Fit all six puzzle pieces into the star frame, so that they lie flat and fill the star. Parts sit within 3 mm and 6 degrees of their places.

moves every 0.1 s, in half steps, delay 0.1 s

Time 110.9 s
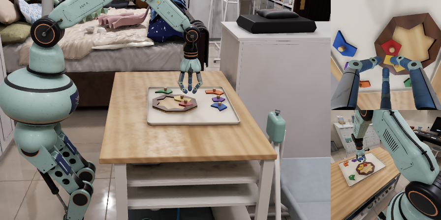C524 R531656659501600503421499561025t500479646i517510647m482510646e461542656

R532496537503532497500
R532496537503534497500
R529498534503534497500
R529498534503534497500
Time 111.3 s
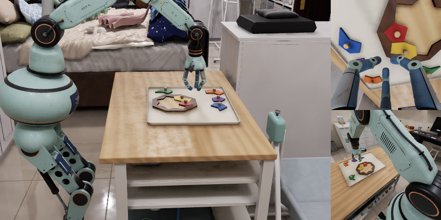C524 R538655667504600504438499578025t500479646i518510647m482510646e463546659

R527500532503534497500
R529500532503534497500
R529502532503534497500
R529502532503534497500
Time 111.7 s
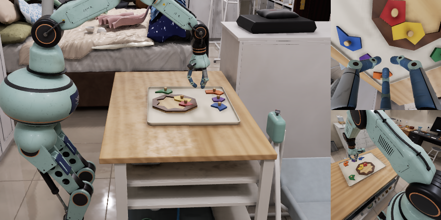C524 R544655674507600505460498592025t500479646i518510647m482510646e465550663

R527502532503534497500
R527502532503534497500
R529502532503534497500
R526504530504530499500
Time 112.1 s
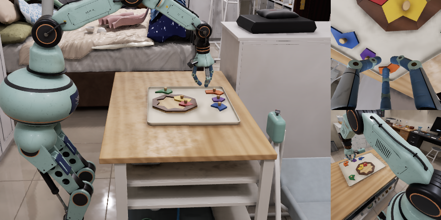C524 R550656681510599505485497599025t500479646i518510647m482510646e467556666

R524504529502526500500
R523502527501524498500
R520504524501522498500
R520504522501520498500
